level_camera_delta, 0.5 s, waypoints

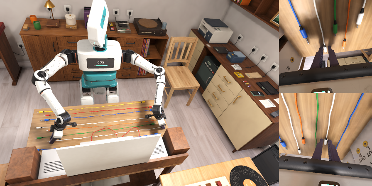R -420 1131 567, -41 91 -10, 23 0 -97, 19. L 370 1132 756, 41 91 9, -23 0 97, 20. Base. Camera 1151, 11 71 69, 99 -16 0

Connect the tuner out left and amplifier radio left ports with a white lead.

R499505500500500500481 L500505499500499500480
